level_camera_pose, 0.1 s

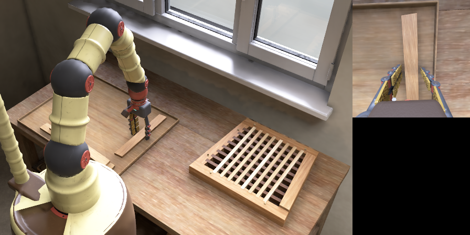R -150 1359 1362, 0 100 0, 80 0 -60, 57. Base. Camera 1388, 0 68 73, 100 0 0
R463840590500600500580500440057 B500500500

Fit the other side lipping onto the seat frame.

R463840590500600500580500440034
